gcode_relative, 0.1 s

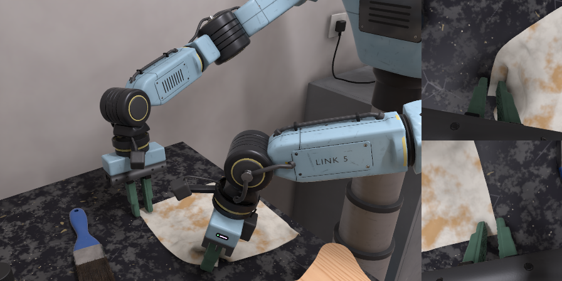R 592 -153 895, 1 17 -99, 100 -8 0, 16. L 565 41 895, 19 -22 -96, -74 -67 0, 15. Camera 855 443 1379, -52 -72 -46, -81 59 0

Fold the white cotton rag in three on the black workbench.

T1 G91 G1 X-1.2 Y-0.7 Z0.1 A0.0 B0.0 C0.0 S10.5
T2 G91 G1 X-1.2 Y-1.2 Z0.0 A0.0 B0.0 C0.0 S10.4
